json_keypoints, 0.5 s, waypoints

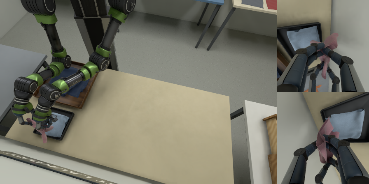R 617 -358 172, 41 -3 -91, -77 53 -36, 0, tips 0 -8 146, 12 5 147, -12 6 148. L 647 -272 178, 26 -27 -93, 81 -46 36, 0, tips 0 7 143, 12 -4 146, -12 -3 145. Base. Camera 911 208 1016, -46 8 -88, 10 99 3
{"right": {"points": [568.2, -354.5, 281.6, 624.8, -363.0, 175.7, 609.4, -352.4, 168.5], "thumb": [0.0, -8.5, 146.2], "index": [11.5, 5.3, 147.5], "middle": [-11.5, 5.8, 148.1]}, "left": {"points": [615.8, -238.9, 289.2, 655.2, -276.4, 181.8, 638.9, -267.3, 174.5], "thumb": [0.0, 7.4, 143.3], "index": [11.5, -4.0, 145.7], "middle": [-11.5, -2.9, 145.3]}, "base": [0.0, 0.0, 0.000]}

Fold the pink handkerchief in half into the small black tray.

{"right": {"points": [581.8, -348.0, 259.0, 645.8, -359.5, 157.7, 631.0, -349.0, 149.2], "thumb": [0.0, 22.2, 127.3], "index": [11.5, -19.0, 134.4], "middle": [-11.5, -19.6, 133.8]}, "left": {"points": [629.4, -234.4, 278.9, 676.3, -274.8, 175.6, 660.7, -265.7, 167.0], "thumb": [0.0, -15.4, 129.5], "index": [11.5, 15.9, 134.6], "middle": [-11.5, 16.0, 134.4]}, "base": [0.0, -0.1, 0.000]}
